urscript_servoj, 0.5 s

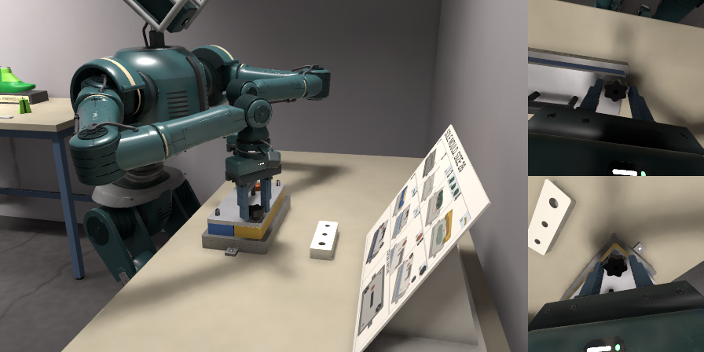R joints 77 50 -74 113 -95 98 85, 417 -200 90, 0 1 -100, -39 -92 0, 46. L joints 87 14 -88 121 -92 93 -64, 284 -9 89, 0 0 -100, -15 99 0, 46. Torso joints 375. Base. Camera 869 -1013 484, -44 84 -33, 89 46 -2
servoj([1.3403, 0.8707, -1.2977, 1.9784, -1.6665, 1.7117, 1.4769]) # right
rq_move(149) # right
servoj([1.5184, 0.2391, -1.5367, 2.1197, -1.6035, 1.6153, -1.1127]) # left
rq_move(148) # left
set_torso([0.375])
set_base([0.000, 0.000, 0.0000])

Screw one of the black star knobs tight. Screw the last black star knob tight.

servoj([1.3506, 0.8734, -1.3162, 1.9819, -1.6677, 1.6989, 0.3899]) # right
servoj([1.5111, 0.2391, -1.5364, 2.1185, -1.6091, 1.6185, -0.0247]) # left
set_torso([0.376])
